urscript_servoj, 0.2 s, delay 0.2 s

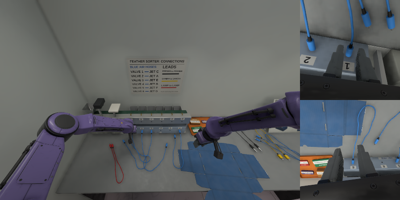R joints 158 12 -3 129 -16 -23 7, 426 -275 243, 17 3 -99, -18 98 0, 30. L joints 98 18 40 80 -91 -40 86, 618 148 75, 40 0 -92, -2 100 0, 27. Torso joints 836. Base. Head 0 38. Camera 136 0 785, 79 0 -62, 0 -100 0
servoj([2.7652, 0.2157, -0.0455, 2.2538, -0.2736, -0.4081, 0.1242]) # right
rq_move(173) # right
servoj([1.7148, 0.3153, 0.6996, 1.3919, -1.5848, -0.7040, 1.5019]) # left
rq_move(182) # left
set_torso([0.836])
set_base([0.000, 0.000, 0.0000])
set_head([0.0004, 0.6647])

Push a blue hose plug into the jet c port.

servoj([1.7968, 0.3193, 0.6440, 1.5541, -1.6527, -0.7759, 1.8315]) # left
set_base([0.000, 0.000, -0.0004])
set_head([-0.0008, 0.6642])
